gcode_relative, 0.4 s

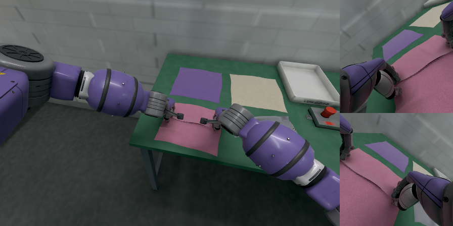R 534 -94 14, 2 1 -100, 100 -4 2, 0, tips 16 40 123, 23 53 124, 6 54 124, -10 43 56. L 542 107 14, 2 0 -100, -100 4 -2, 14, tips 15 -34 123, 23 -63 125, 7 -63 125, -10 -40 66. Base. Head 12 50. Camera 139 16 540, 63 13 -77, 21 -98 0

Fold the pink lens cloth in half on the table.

T1 G91 G1 X0.0 Y0.0 Z0.0 A0.0 B0.0 C0.0 S3.2
T1 M100 (thumb) -1.1 -2.0 0.6
T1 M100 (middle) -0.3 0.6 0.9
T1 M100 (ring) 0.0 -1.7 4.2
T2 G91 G1 X0.0 Y0.0 Z0.0 A0.0 B0.0 C0.0 S31.7
T2 M100 (thumb) -0.4 4.7 0.5
T2 M100 (index) 0.4 -2.5 -0.3
T2 M100 (middle) 0.0 -2.2 -0.1
